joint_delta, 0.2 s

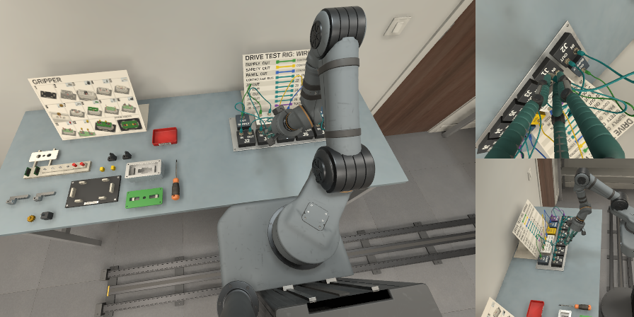R joints 42 -41 48 147 -6 -49 34, 513 -49 144, 43 21 -88, 3 97 24, 16. Torso joints 894. Base. Head -8 62. Camera 2 158 909, 47 -6 -88, -14 -99 0

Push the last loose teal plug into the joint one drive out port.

R612380582482611302563484 T497 B500500500 E499500
